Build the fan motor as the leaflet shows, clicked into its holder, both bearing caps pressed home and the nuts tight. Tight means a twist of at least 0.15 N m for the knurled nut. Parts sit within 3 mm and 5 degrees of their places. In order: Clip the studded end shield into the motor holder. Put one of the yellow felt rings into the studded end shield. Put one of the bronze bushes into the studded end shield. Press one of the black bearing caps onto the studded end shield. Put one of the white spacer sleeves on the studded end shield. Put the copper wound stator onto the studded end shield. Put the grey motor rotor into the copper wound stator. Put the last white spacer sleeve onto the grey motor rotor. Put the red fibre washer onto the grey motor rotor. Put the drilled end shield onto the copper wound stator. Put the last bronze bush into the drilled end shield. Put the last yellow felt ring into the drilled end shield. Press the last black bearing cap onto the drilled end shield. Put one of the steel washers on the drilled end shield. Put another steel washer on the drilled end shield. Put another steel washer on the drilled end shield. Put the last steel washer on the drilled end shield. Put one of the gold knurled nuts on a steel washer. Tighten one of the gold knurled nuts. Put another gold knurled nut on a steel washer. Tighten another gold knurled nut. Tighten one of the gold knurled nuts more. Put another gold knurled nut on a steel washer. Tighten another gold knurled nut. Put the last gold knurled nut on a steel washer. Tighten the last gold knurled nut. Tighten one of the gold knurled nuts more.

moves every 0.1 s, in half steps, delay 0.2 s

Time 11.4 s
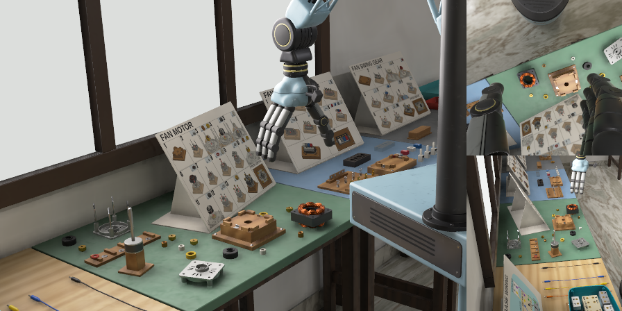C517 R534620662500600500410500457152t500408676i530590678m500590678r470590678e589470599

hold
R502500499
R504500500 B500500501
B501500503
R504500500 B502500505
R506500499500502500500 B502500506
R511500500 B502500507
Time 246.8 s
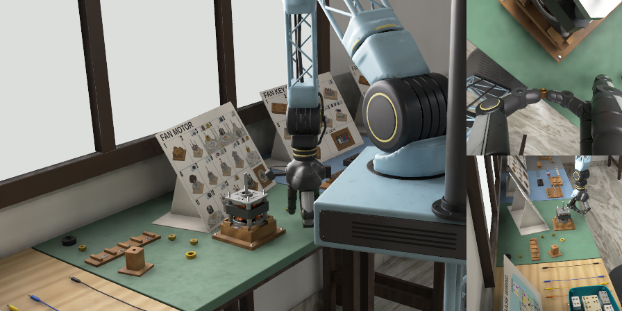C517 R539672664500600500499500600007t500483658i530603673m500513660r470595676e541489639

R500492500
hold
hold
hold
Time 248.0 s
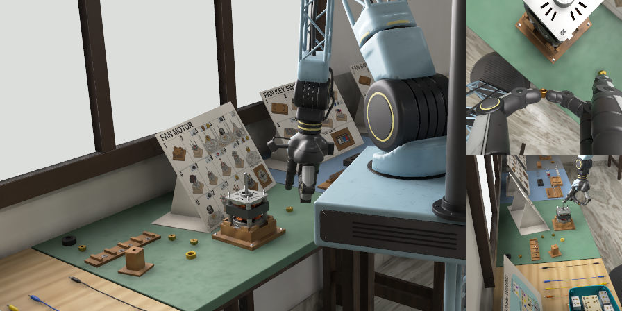C517 R536653664487599500499500600007t500483658i530603673m500513660r470595676e556475627

R488466503498498525500e575486497
R488472503499498527500e574494504
R488474503497498528500e567498507
R489474505498498529500e565502508
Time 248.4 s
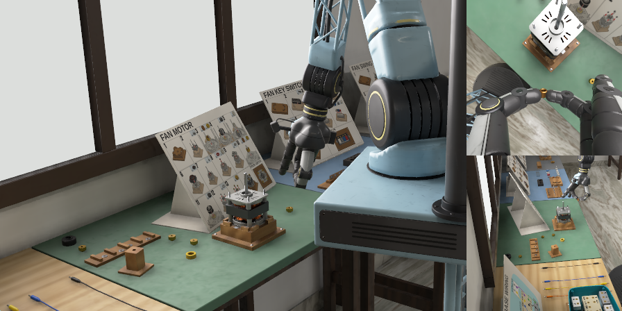C517 R533645664470595499497500600007t500483658i530603673m500513660r470595676e570472625

R486474504498498529500e566504510
R485474505498498529500
R485474505498496529500
R484476503498496529500
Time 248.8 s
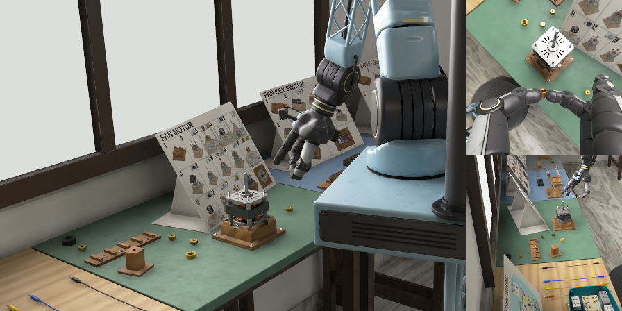C517 R530639665452588497495501600007t500483658i530603673m500513660r470595676e583472626

R482478504497498528500
R483482506497498528500
R482484504498498529500
R480486505498498529500
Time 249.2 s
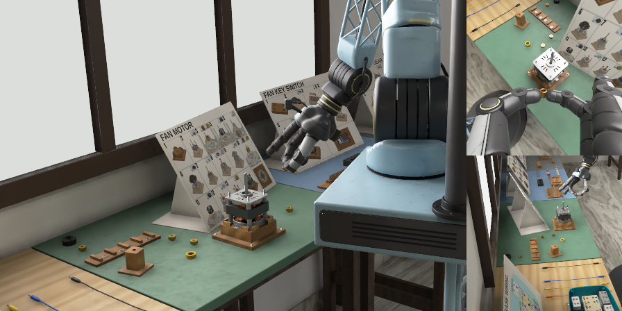C517 R525634666436577495493501600007t500483658i530603673m500513660r470595676e592475629

R480488505497498528500
R477490504497498528500
R477494504497498528500
R478494505497498528500
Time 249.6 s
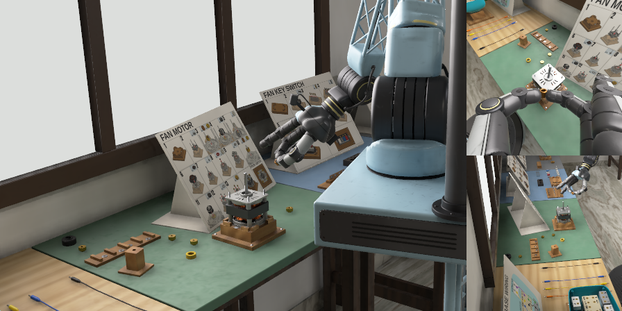C517 R521631667422562492491500600007t500483658i530603673m500513660r470595676e601481635

R477498504497498528500
R477500502497498528500
R475502503495498528500
R475504503495498528500
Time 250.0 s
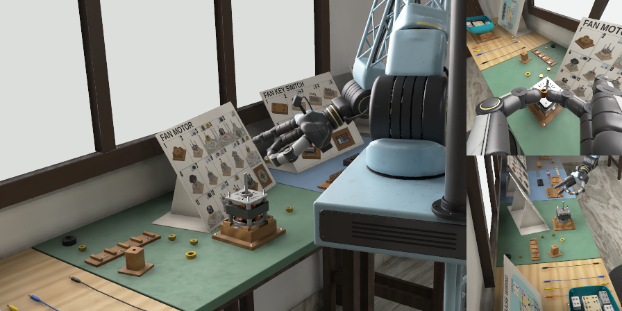C517 R515630667412546490489500599007t500483658i530603673m500513660r470595676e609491644

R473506503497498528500
R473506503496498526500
R473506503496498526500
R473506503497498528500
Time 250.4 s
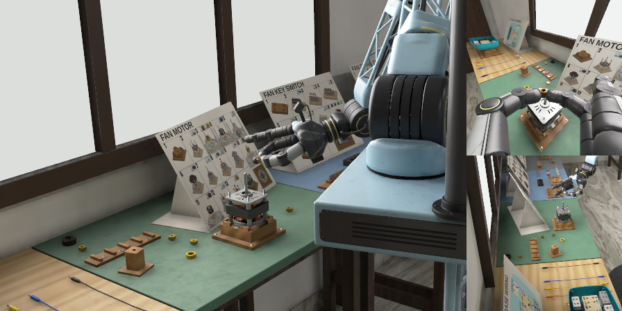C517 R509630668405527487486500599007t500483658i530603673m500513660r470595676e616505654

R474506501497498528500
R475506503496498526500
R478506501497498521500
R483506501499498516500
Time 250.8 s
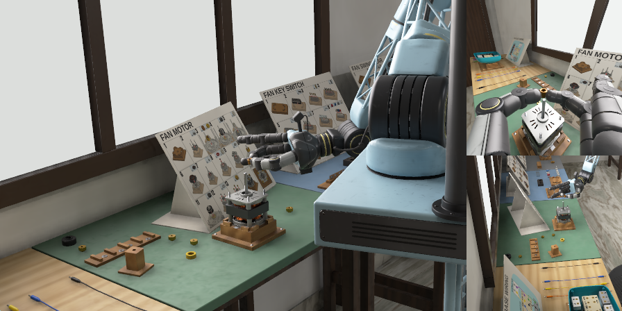C517 R504631669401508485484500599007t500483658i530603673m500513660r470595676e620522663

hold
R497500499499500503500
hold
hold
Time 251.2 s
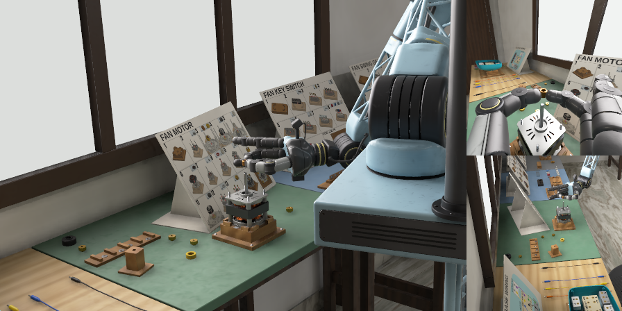C517 R501631669401500483483499599007t500483658i530603673m500513660r470595676e621529666

Rt500504498i500505497m500490494r500499501
hold
hold
R500504500
R498508501
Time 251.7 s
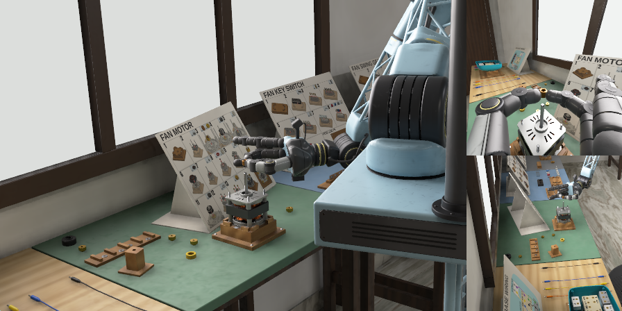C517 R501631669401500484484499599007t500482658i530607671m500512660r470594676e621529666

R498512501
R499514498
R499514498
R500512500
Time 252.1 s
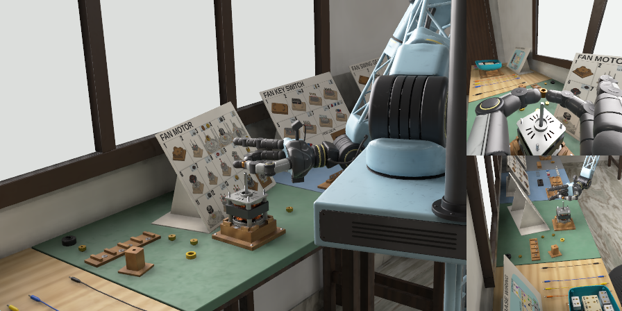C517 R501633669401500484484499599007t500482658i530608671m500512660r470594676e621531667

R500508500
R500506500
hold
hold
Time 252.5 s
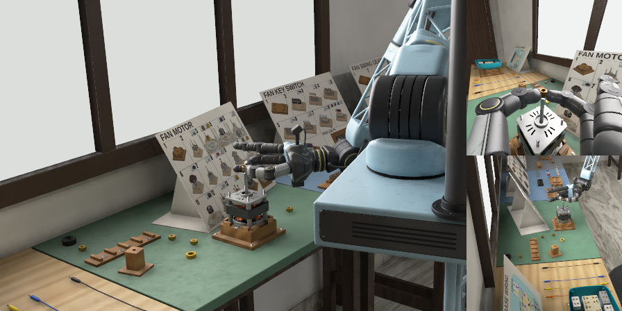C517 R501636669401500484484500599007t500482658i530608670m500512660r470594676e621533668

hold
R500502500
R500506500
R500506500
R499506498
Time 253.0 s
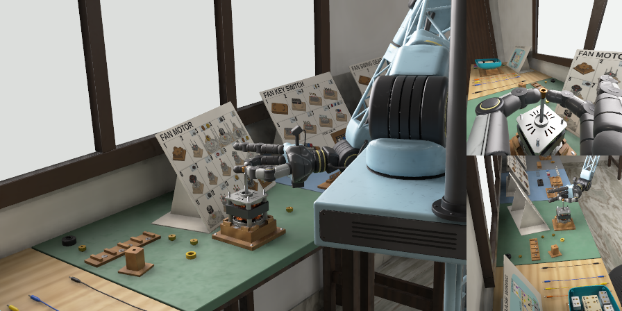C517 R501636669401500484484499599007t500482658i530608670m500512660r470594676e621534668

R499506498
R500504500
R500504500
R500504500
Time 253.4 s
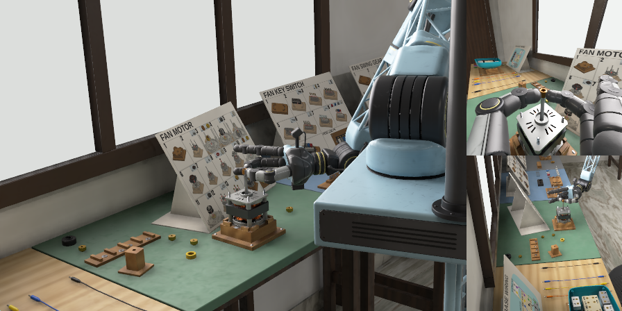C517 R501638669401500484484499599007t500482658i530608670m500512660r470594676e621535669

R500504500
R500504500
R500504500
R500504500
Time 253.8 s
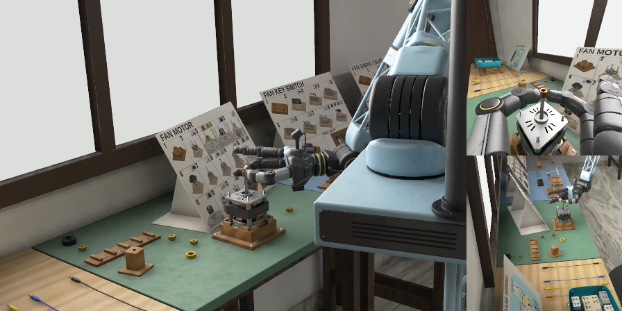C517 R501639669401500484484499599007t500482658i530608670m500512660r470594676e621536669

hold
hold
hold
R500504500
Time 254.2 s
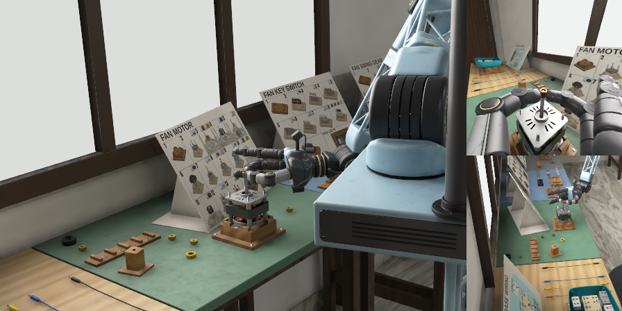C517 R501639669401500484484499599007t500482658i530608670m500512660r470594676e621536669

R500508500
R500512500
R499512498
R499514498
R500514500
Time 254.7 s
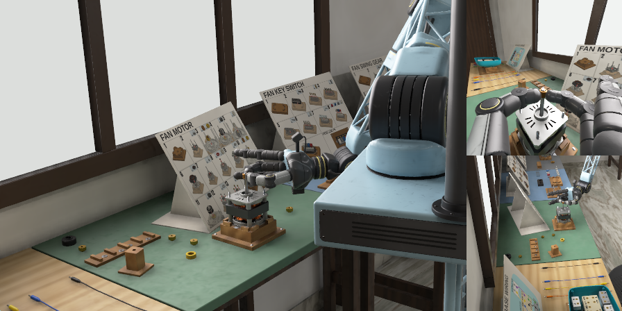C517 R501641669401500484484499599007t500482658i530608670m500512660r470594676e621539670

R500512500
R499508498
hold
hold
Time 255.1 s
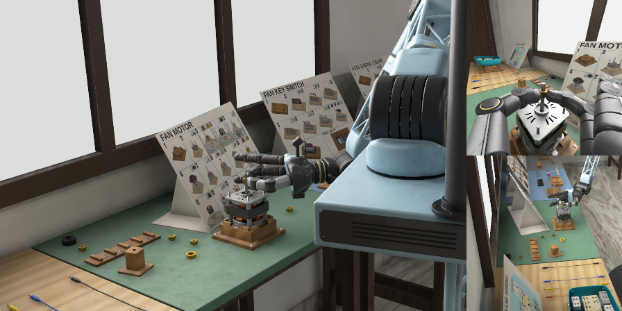C517 R501644669401500484484500599007t500482658i530608670m500512660r470594676e621541671

hold
R500500500t500502499m500495497
Rt500500499m500499500
Rt500499500m500501500
Rt500499500
Rt500498500m500502500
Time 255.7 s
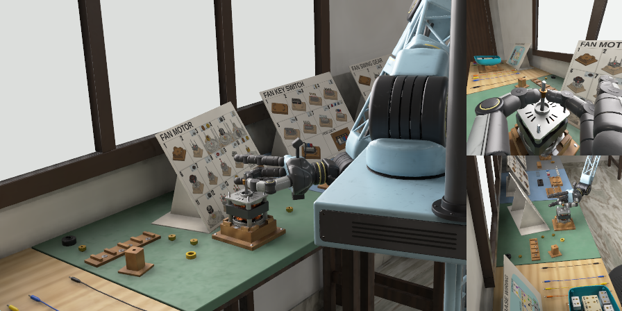C517 R501644669401500484484500599007t500482658i530608670m500513660r470594676e621541671

Rm500502500
Rt500495500i500502499m500506500r500504498
Rt500493500i500508494m500509500r500516492
Rt500490501i500507495m500511500r500517491
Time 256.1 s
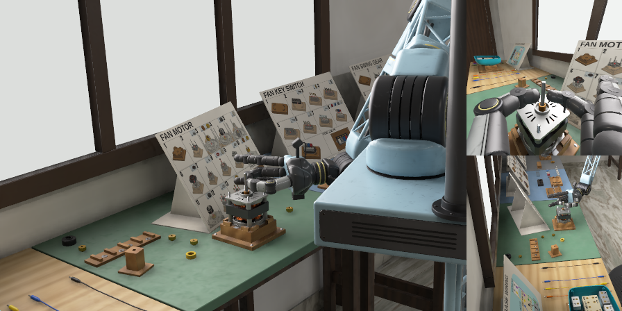C517 R501644669401500484484500599013t500480658i530608670m500515660r470595676e621541671

Rt500493500i500512490r500516490
Rt500497500i500510492r500514490
Ri500509493r500512490
Ri500509492r500508493
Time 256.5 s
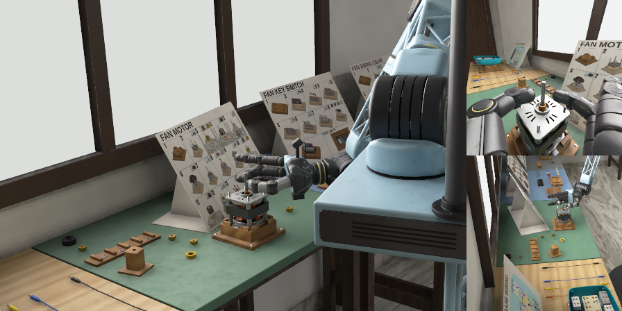C517 R501644669401500484484500599031t500471658i530616665m500526660r470616664e621541671

Ri500505496r500504497
Ri500503497
Ri500502498
hold
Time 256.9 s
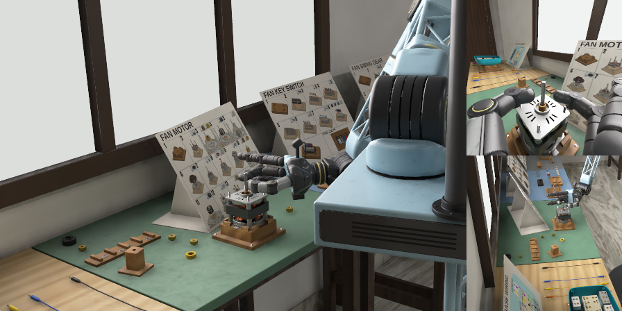C517 R501644669401500484484500599032t500471658i530623658m500526660r470623659e621541671

hold
R503498501
R509496500
R516494501
R521492503
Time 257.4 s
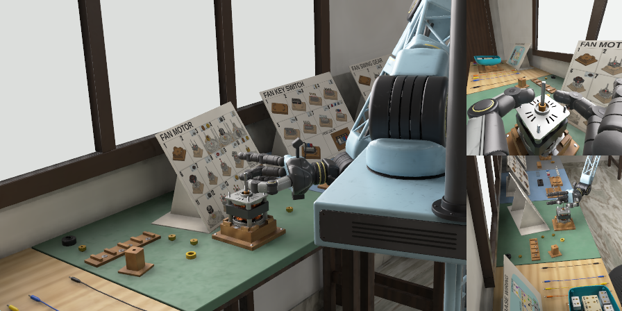C517 R502644669401500484484500599032t500471658i530625657m500526660r470624657e622541671

R527492505
R528492505
R521494503
R509496500
